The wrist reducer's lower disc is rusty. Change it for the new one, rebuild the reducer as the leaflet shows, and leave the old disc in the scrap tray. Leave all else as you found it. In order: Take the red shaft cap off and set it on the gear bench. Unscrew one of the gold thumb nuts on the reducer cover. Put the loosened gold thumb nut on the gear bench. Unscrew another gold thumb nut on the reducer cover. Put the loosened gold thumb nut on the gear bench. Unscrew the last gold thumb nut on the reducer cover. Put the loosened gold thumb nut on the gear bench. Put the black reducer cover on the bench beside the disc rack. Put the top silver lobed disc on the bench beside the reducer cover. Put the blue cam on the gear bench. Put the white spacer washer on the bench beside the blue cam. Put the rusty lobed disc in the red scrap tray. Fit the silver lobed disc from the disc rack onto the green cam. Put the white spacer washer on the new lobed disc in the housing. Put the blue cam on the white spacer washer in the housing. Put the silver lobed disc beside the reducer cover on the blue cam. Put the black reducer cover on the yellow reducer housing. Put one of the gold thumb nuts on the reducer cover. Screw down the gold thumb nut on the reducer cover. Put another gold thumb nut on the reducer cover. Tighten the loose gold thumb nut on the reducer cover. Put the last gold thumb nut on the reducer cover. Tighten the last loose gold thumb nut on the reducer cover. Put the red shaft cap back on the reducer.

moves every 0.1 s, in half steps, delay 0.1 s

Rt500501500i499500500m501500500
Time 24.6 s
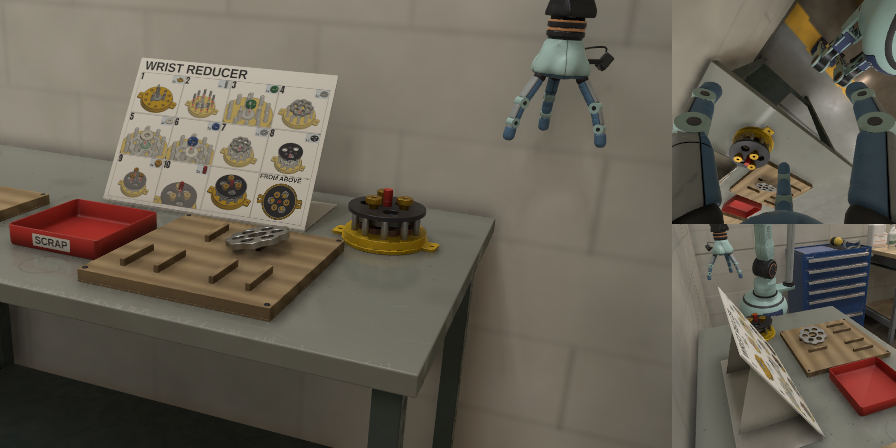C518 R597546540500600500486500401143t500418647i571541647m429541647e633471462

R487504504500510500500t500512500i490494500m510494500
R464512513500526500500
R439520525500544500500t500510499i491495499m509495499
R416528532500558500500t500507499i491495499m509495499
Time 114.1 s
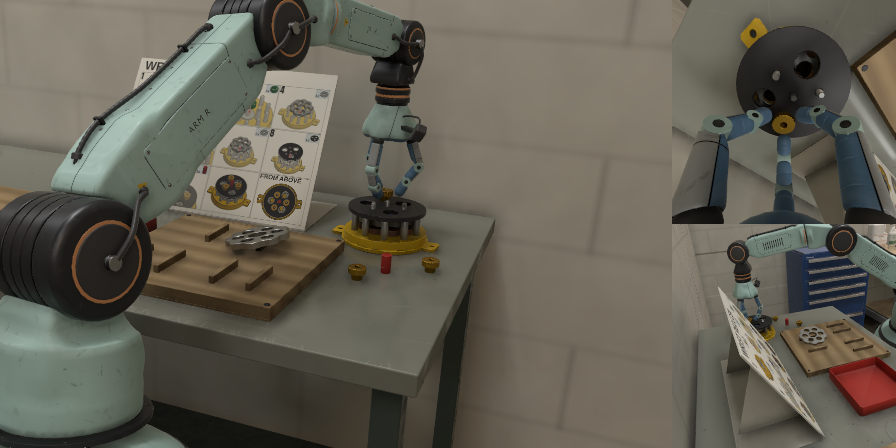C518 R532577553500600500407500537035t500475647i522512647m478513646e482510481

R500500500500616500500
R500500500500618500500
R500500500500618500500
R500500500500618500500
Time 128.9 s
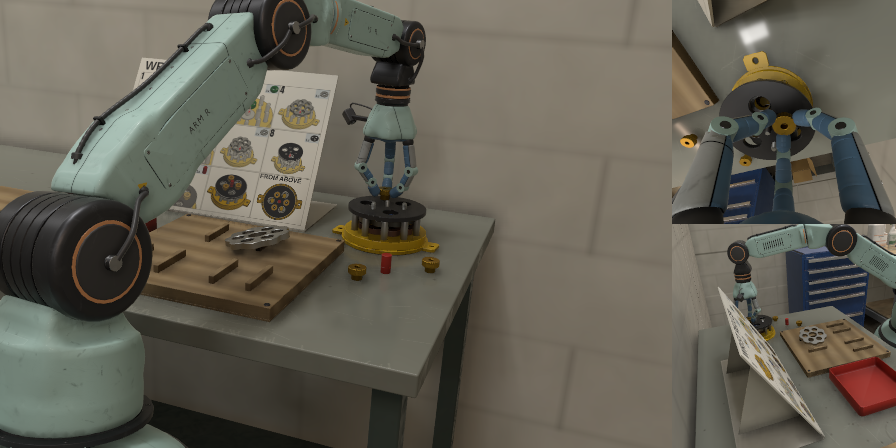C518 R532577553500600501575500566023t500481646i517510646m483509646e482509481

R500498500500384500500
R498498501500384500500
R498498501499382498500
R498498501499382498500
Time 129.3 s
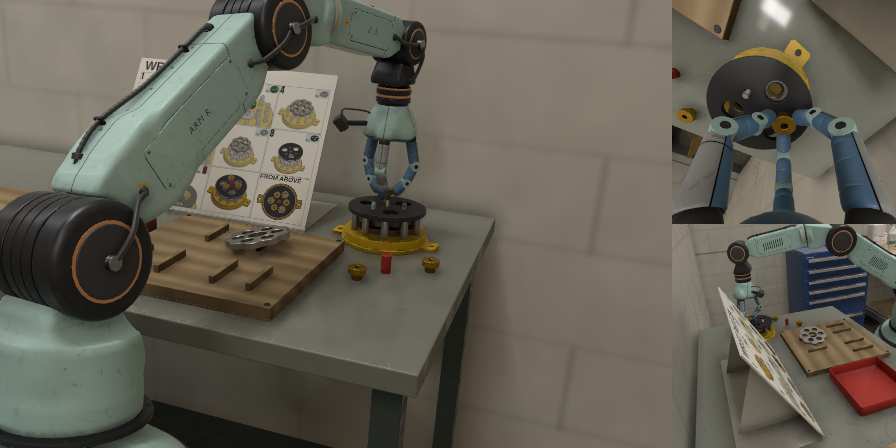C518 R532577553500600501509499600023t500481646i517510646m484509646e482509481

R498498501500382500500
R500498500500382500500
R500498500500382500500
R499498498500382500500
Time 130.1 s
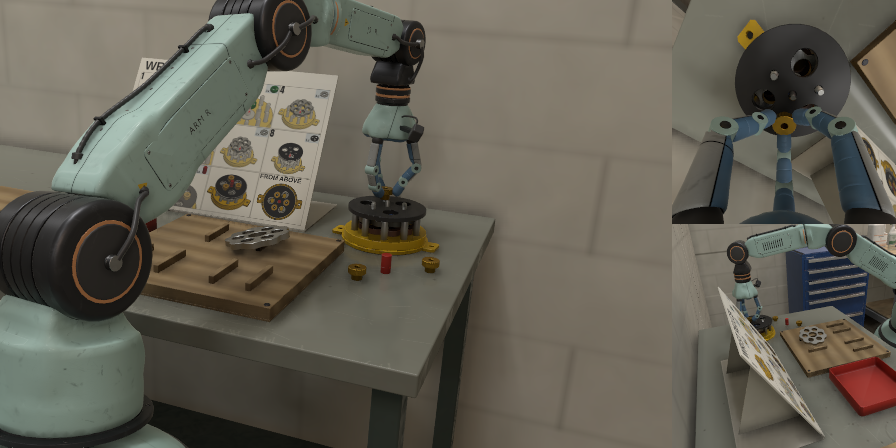C518 R532577553500600500401500489023t500481646i517509646m484510645e482510482

R499498498500390500500t500499500i500501500m498500500
R499498498500432500500t500497500i502502500m497501500
R500500500t500496500i504502500m497502500
Rm498502500
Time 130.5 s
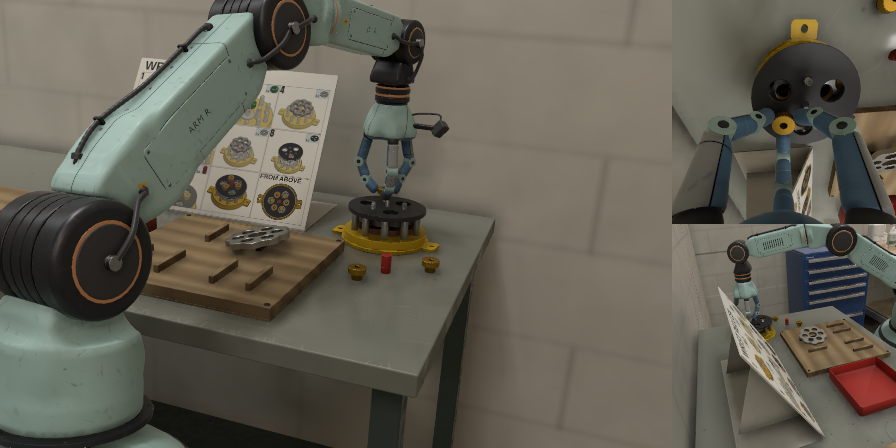C518 R532576553500600500420500441029t500478647i519512647m481510646e482510481

R500500500500500500500t500498500
Rm499501500
R500500500500508500500t500499500i501500500
R500502500500550500500t500499500m499501501
R500502500500592500500
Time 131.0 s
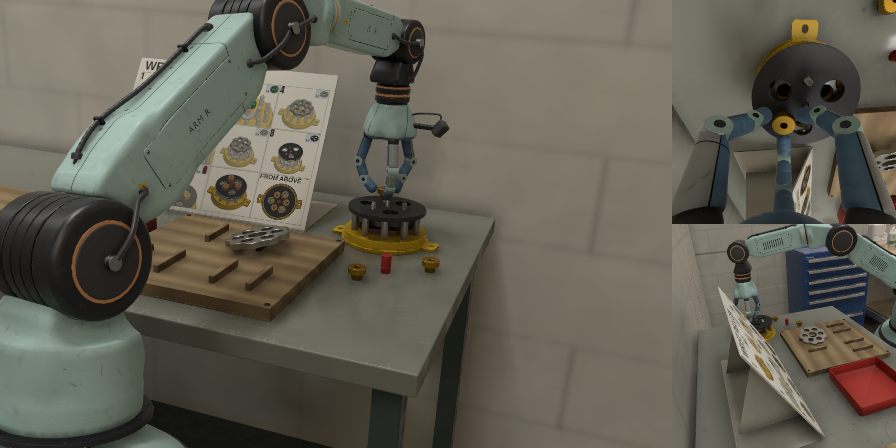C518 R532576553500600500415500447033t500475647i521513647m479511646e482510481

R500500500500612500500
R500500500500616500500
R500500500500616500500
R500500500500616500500
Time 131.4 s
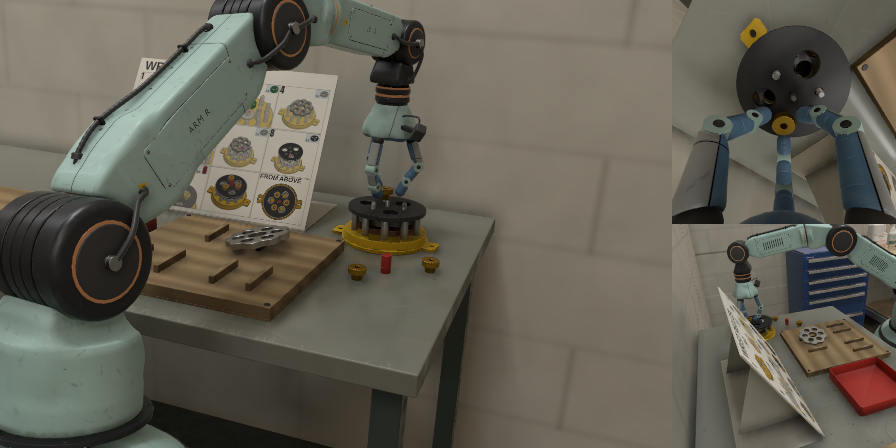C518 R532577553500600500404500527035t500475647i522513647m478512647e482510481

R500500500500618500500
R500500500500616500500
R500500500500616500500
R500500500502616499500
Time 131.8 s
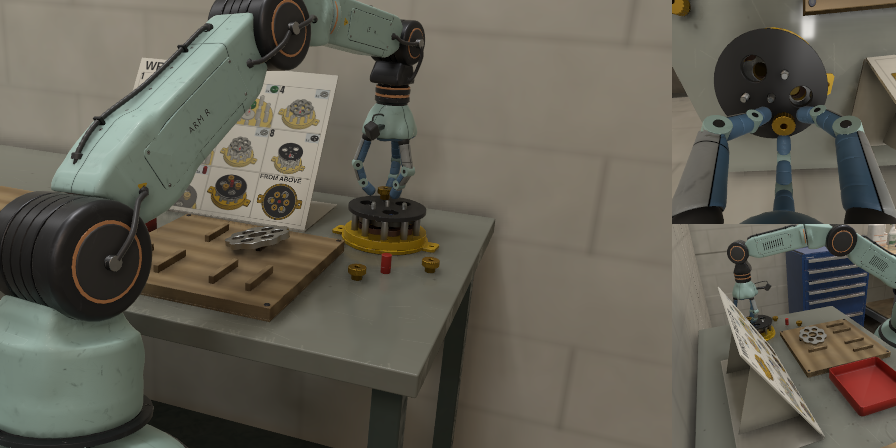C518 R532577553500600500470500595035t500475647i522513647m478512647e482510482

R500500500502618499500
R500500500501618502500
R500500500501618502500
R500500500500616500500
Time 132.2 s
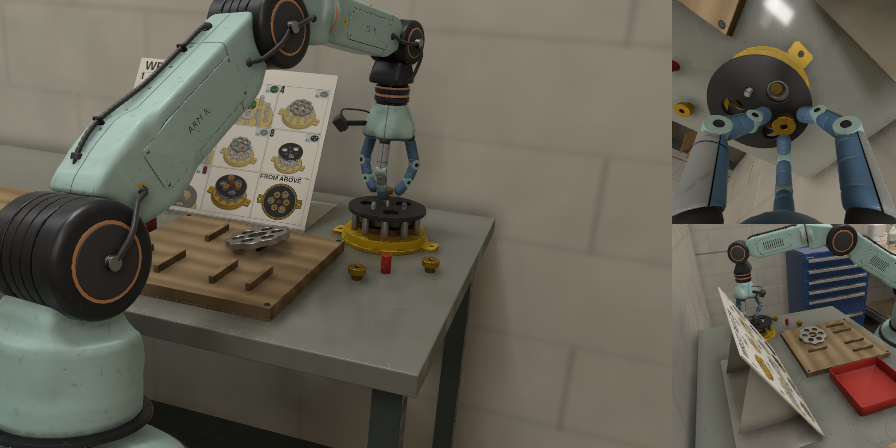C518 R532577553500600500546500589035t500475647i522513647m478512647e482509481

R500500500500616500500
R500500500500616500500
R502500499500618500500
R500500500500618500500
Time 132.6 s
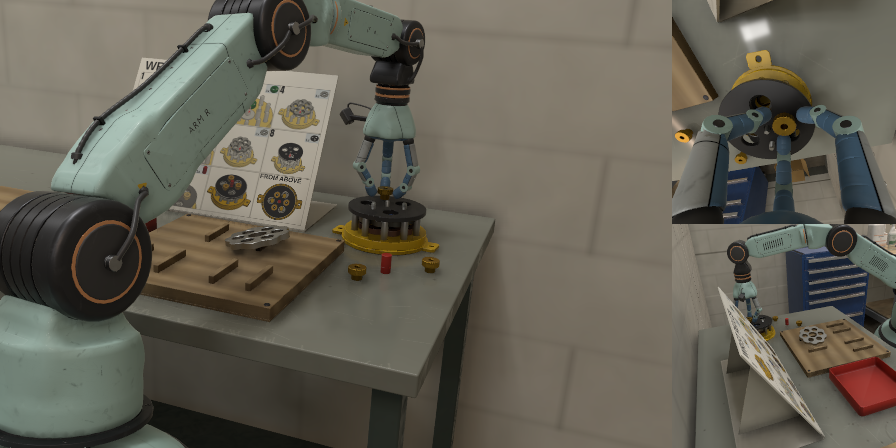C518 R532577553500600500599500511035t500475647i522513647m478512647e482510482

R500500500502616499500
R500500500502618499500
R500500500500618500500
R500502500500618500500t500505500i495497500m505497500
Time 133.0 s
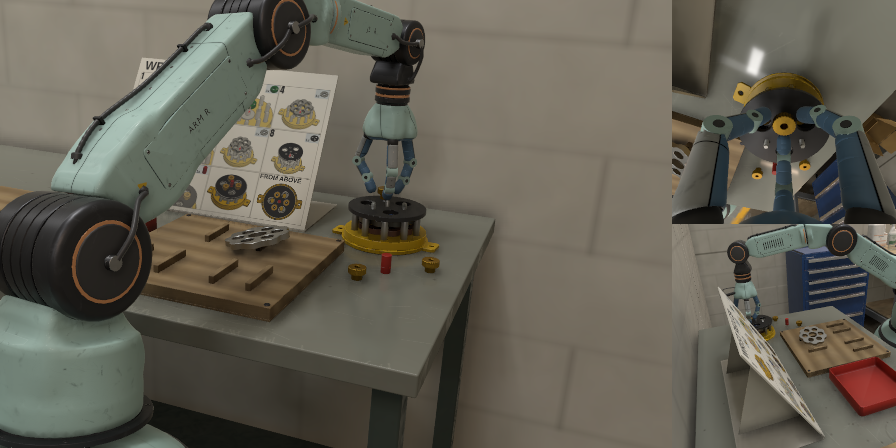C518 R532577553500600501579500439035t500475647i522513647m478512647e482510481

R500502500500618500500
R500500500500618500500t500505500i495497500m505497500
R500500500500614500500t500502500i498499499m503499499
R500500500500598500500t500506497i492496496m508495496
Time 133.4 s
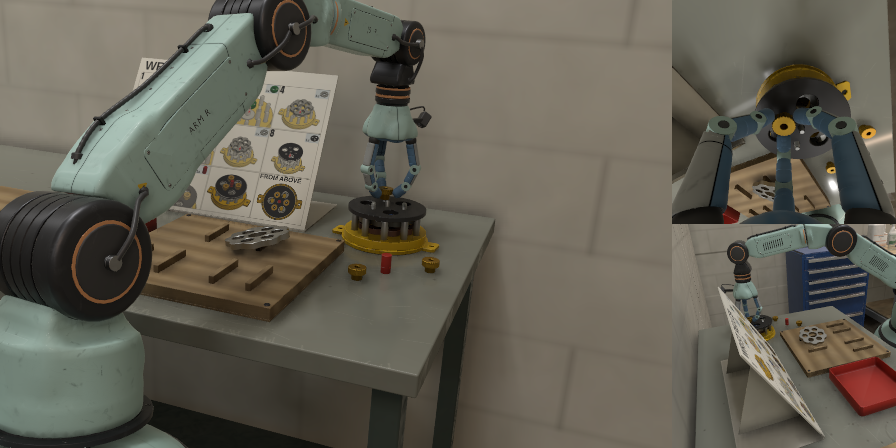C518 R532577553500600500491500400026t500479647i518510647m483511647e482510482

R500498500500518500500t500511495i486493493m514491492
R500498500500432500500t500513494i483492491m516489491
R500498500500392500500i485491492
R498498501500382500500t500510495i488492493m514491492
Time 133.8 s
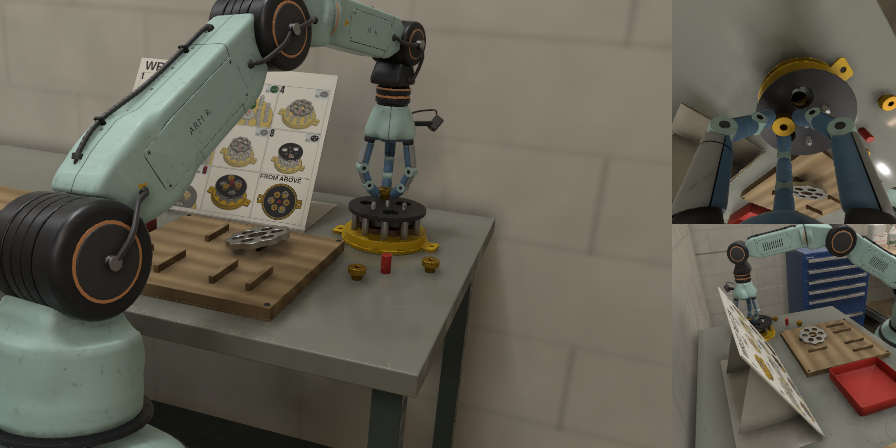C518 R532577553500600500508500400023t500480646i516510646m483510646e482510482

R498498501500382500500t500512494i486491492m516490491
R498498501500382500500
R500498500500382500500
R500498500500382500500
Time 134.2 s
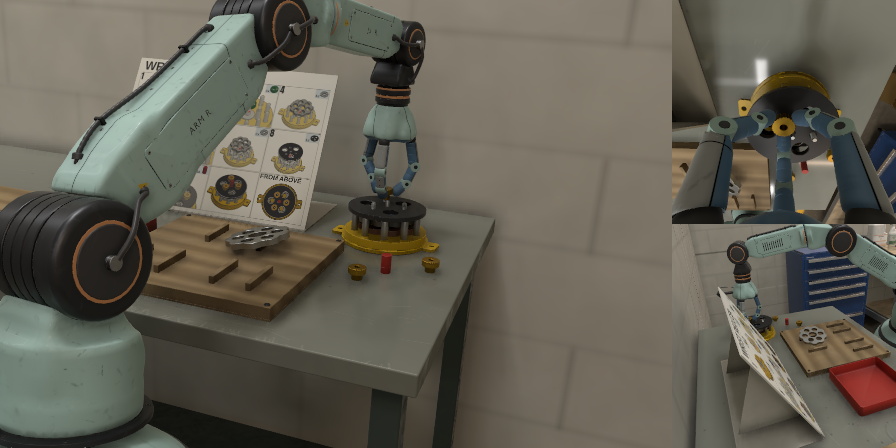C518 R532577553500600500582500443023t500481646i516510646m483510646e482510482

R500498500500384500500
R499498498500384500500
R499498498500382500500
R500498500500382500500
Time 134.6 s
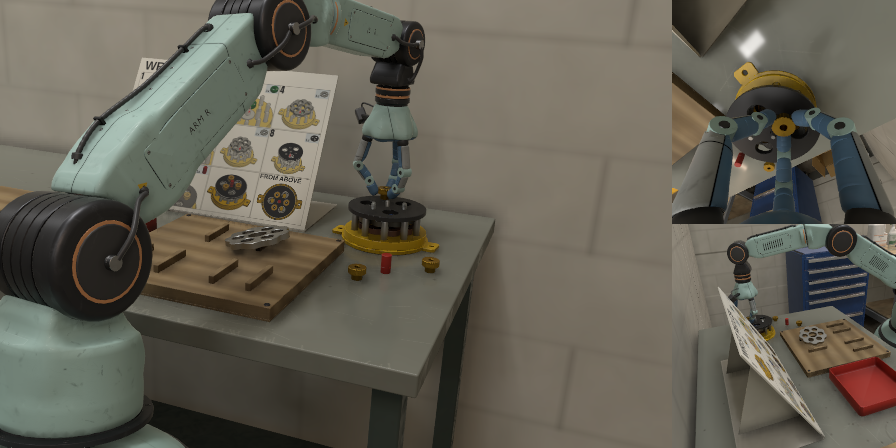C518 R532577553501600501593499538023t500481646i516510646m483510646e482509481

R500498500500382500500
R499498498500384500500
R499498498500384500500
R500498500498382501500
